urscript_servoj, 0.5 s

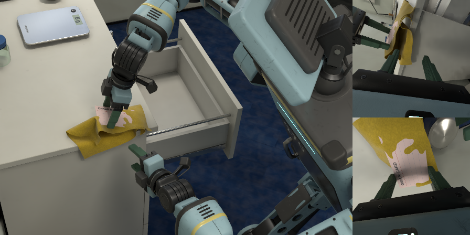R joints -37 107 51 116 76 -64 56, 482 -403 884, 28 -5 -96, 17 99 0, 75. L joints 78 -1 -86 78 -132 10 -86, 450 -271 827, 20 -94 -26, -6 25 -97, 55. Torso joints 401. Camera 813 730 2064, -30 -64 -71, -93 37 6
servoj([-0.6503, 1.8674, 0.8925, 2.0312, 1.3271, -1.1196, 0.9751]) # right
rq_move(81) # right
servoj([1.3660, -0.0094, -1.5093, 1.3538, -2.3094, 0.1799, -1.5067]) # left
rq_move(126) # left
set_torso([0.401])

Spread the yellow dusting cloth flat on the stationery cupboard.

rq_move(89) # right
servoj([1.4479, -0.2621, -1.6857, 0.9771, -2.1993, -0.0544, -1.4643]) # left
